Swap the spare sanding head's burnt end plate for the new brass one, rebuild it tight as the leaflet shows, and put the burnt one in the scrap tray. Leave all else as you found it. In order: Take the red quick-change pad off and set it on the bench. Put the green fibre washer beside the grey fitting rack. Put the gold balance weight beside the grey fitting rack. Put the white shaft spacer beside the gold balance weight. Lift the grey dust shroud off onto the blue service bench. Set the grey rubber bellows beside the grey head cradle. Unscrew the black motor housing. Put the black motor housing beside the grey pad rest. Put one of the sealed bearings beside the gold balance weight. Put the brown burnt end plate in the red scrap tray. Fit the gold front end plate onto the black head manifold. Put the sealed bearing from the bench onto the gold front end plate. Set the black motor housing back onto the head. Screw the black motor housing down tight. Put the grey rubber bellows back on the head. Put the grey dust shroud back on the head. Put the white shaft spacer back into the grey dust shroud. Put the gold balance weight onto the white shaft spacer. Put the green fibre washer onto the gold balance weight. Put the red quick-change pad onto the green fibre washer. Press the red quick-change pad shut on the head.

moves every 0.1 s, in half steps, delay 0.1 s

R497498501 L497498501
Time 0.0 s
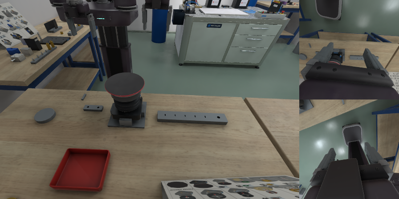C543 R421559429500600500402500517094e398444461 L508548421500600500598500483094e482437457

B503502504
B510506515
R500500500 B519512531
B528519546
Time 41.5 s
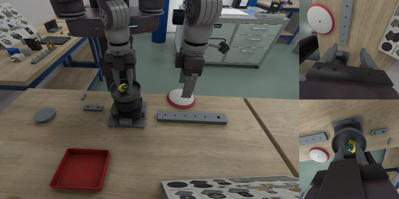C543 R477580358500600500400500505038e451464386 L531573344500600500495500400071e518470395

R499510506
R498510507
R496508505
R498504504
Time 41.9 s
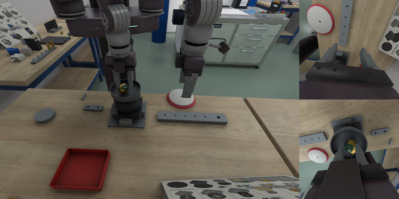C543 R476582359500600500400500505038e452465386 L531573344500600500495500400071e518470395

R500502503
R500502500
R500502500
R498502501
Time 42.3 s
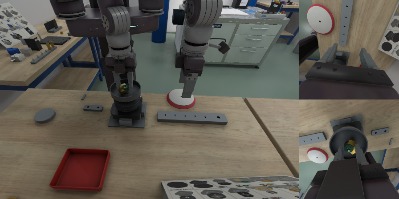C543 R477583359500600500400500505038e452466386 L531573344500600500495500400071e518470395

R498502501
R498502501
hold
R498498501
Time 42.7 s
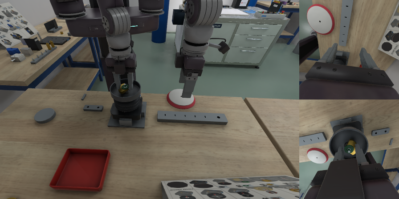C543 R477584359500600500400500505038e453467386 L531573344500600500495500400071e518470395

hold
hold
hold
hold
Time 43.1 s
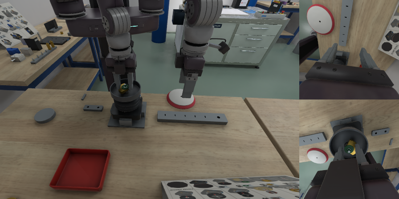C543 R477584359500600500400500505038e453467386 L531573344500600500495500400071e518470395

hold
hold
R500498500500500500494
hold
hold
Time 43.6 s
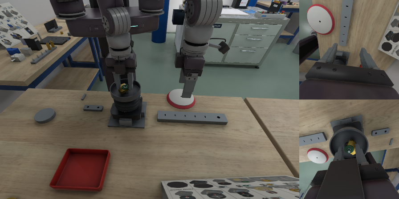C543 R477584359500600500400500505032e453467386 L531573344500600500495500400071e518470395

R497498502499500498494
hold
R500498503500500500494
hold
